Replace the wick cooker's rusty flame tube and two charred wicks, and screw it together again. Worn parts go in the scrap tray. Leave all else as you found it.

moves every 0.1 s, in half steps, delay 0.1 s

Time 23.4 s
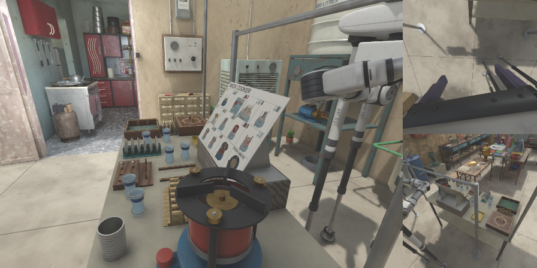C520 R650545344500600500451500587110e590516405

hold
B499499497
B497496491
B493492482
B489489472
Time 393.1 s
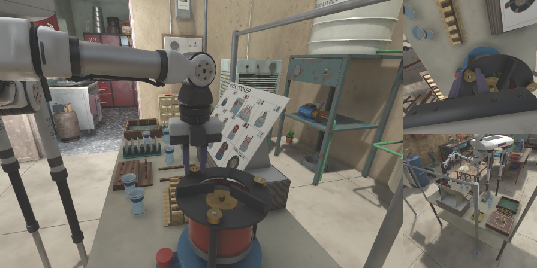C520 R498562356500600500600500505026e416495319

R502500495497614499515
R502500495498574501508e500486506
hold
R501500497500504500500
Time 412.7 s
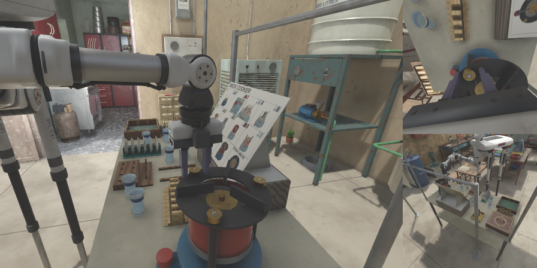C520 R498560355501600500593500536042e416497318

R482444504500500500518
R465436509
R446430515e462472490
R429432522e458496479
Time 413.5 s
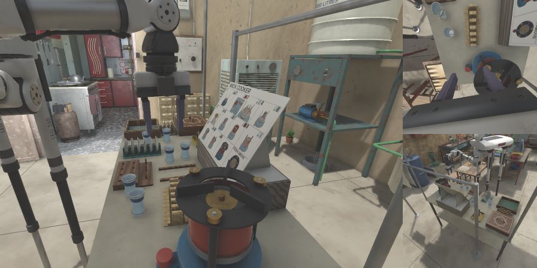C520 R477535362501600500593499536060e399488314

R458474509
R481488505
R494496502
R498498501501500502500
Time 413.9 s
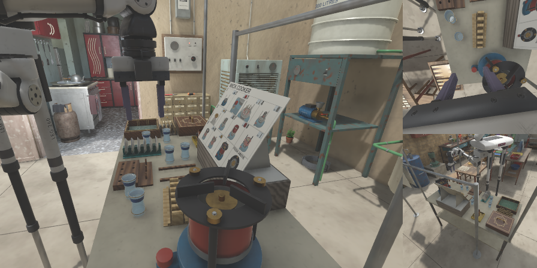C520 R469530364501600500593499536060e396486313

R500500500
hold
hold
hold
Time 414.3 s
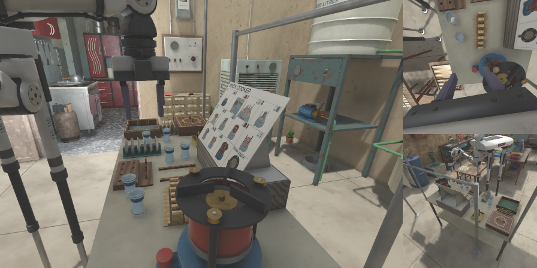C520 R469530364500600500593500536060e396486313

hold
hold
hold
hold
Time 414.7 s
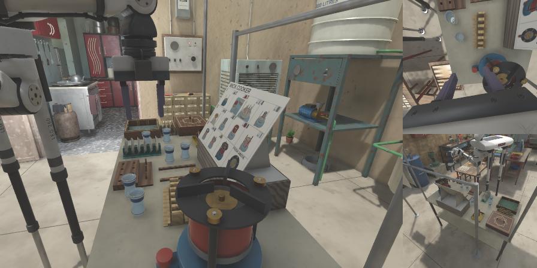C520 R469530364500600500593500536060e396486313

hold
hold
hold
hold
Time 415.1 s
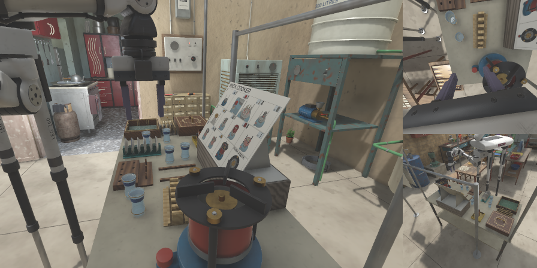C520 R469530364500600500593500536060e396486313

done
